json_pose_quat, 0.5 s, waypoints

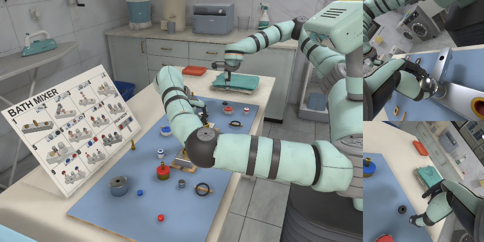R 540 -371 111, 0 0 -100, 31 -95 0, 33, tips 12 8 104, 12 70 106, 5 37 62. L 547 2 113, 0 -1 -100, 56 83 0, 26, tips 14 -22 104, 20 -59 105, 5 -62 105. Base. Camera 265 759 587, 36 -79 -50, -92 -40 -3
{"right": {"position": [0.540, -0.371, 0.111], "rotation": [0.000, 0.988, 0.157, 0.001], "gripper": 0.033, "thumb": [0.012, 0.008, 0.104], "index": [0.012, 0.070, 0.106], "middle": [0.005, 0.037, 0.062]}, "left": {"position": [0.547, 0.002, 0.113], "rotation": [0.002, 0.290, 0.957, -0.003], "gripper": 0.026, "thumb": [0.014, -0.022, 0.104], "index": [0.020, -0.059, 0.105], "middle": [0.005, -0.062, 0.105]}, "base": [0.000, 0.000, 0.000]}

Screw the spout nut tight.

{"right": {"position": [0.541, -0.371, 0.111], "thumb": [0.012, 0.009, 0.104], "index": [0.012, 0.071, 0.106], "middle": [0.005, 0.037, 0.061]}, "left": {"position": [0.548, 0.000, 0.113], "rotation": [0.001, 0.292, 0.956, -0.002], "gripper": 0.029, "thumb": [0.013, -0.020, 0.104], "index": [0.021, -0.061, 0.105], "middle": [0.005, -0.063, 0.105]}}
